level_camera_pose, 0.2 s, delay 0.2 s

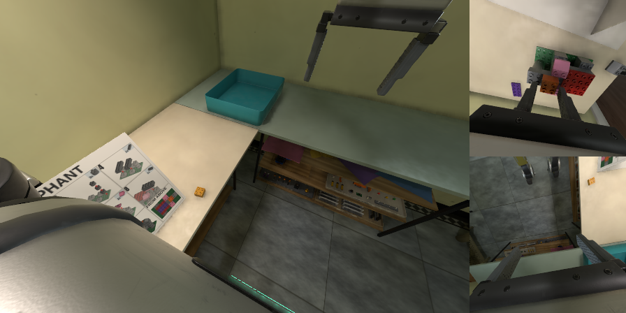R 193 123 279, 0 100 0, -91 0 42, 110. L -571 446 180, -18 98 9, -44 0 -90, 40. Base. Head 25 50. Camera 1342, 0 77 64, 100 0 0
R548531320500600500409500542110 L357611295482598509456500410040 B500500500 E500500

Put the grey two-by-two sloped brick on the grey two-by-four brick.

L355607289482598505474500403046
